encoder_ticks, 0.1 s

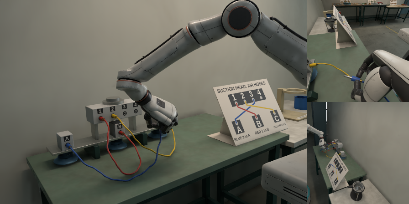R joints -38 45 77 -65 99 152, 646 243 136, 50 -14 -86, -48 -86 -14, 0, tips 25 50 154, 26 79 156, 10 64 88, -14 61 79, -32 60 71. Torso joints 538. Base. Camera -296 780 490, 86 -46 -21, -48 -87 -4
1610,2559,2920,1312,3170,3777,0,25,50,154,26,79,156,10,64,88,-14,61,79,-32,60,71,538,0,0,2048

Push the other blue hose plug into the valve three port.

1608,2536,2933,1319,3104,3724,0,28,62,148,28,68,150,9,65,88,-15,62,79,-31,60,72,538,0,0,2048
